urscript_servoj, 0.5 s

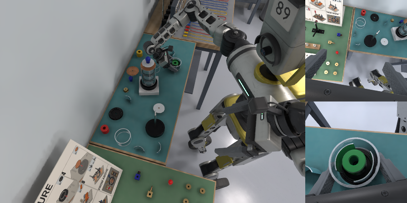R joints 82 80 -112 97 -77 102 -158, 214 -434 25, -70 9 -71, 12 99 0, 75. L joints 147 65 -85 128 -56 88 -139, 292 170 426, 50 -32 -81, -54 -84 0, 110. Torso joints 441. Base. Camera 511 325 867, -11 -53 -84, -98 21 -1
servoj([1.4324, 1.3997, -1.9601, 1.6895, -1.3473, 1.7767, -2.7516]) # right
rq_move(82) # right
servoj([2.5721, 1.1318, -1.4776, 2.2285, -0.9785, 1.5340, -2.4334]) # left
rq_move(0) # left
set_torso([0.441])
set_base([0.000, 0.000, 0.0000])

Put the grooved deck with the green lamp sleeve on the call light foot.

servoj([1.5334, 1.4897, -1.8430, 1.7392, -1.2040, 1.9314, -2.5566]) # right
rq_move(107) # right
set_base([0.000, 0.000, -0.0001])
